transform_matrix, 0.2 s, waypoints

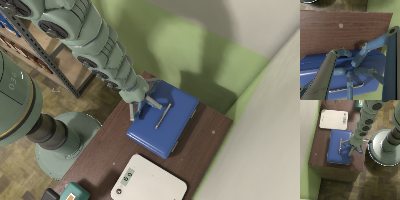R 512 -72 52, 22 3 -98, 97 -16 21, 9, tips 0 -1 192, 15 -5 133, 9 13 133, -9 13 133, -15 -5 133. Camera 494 -390 828, 4 39 -92, 98 -20 -4
matrix: 0.146 0.965 0.216 0.512 0.987 -0.156 0.029 -0.072 0.061 0.209 -0.976 0.052; gripper: 0.009; thumb: 0.000 -0.001 0.192; index: 0.015 -0.005 0.133; middle: 0.009 0.013 0.133; ring: -0.009 0.013 0.133; little: -0.015 -0.005 0.133

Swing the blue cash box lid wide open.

matrix: 0.142 0.967 0.214 0.513 0.988 -0.152 0.032 -0.074 0.064 0.206 -0.976 0.079; gripper: 0.008; thumb: 0.000 0.000 0.191
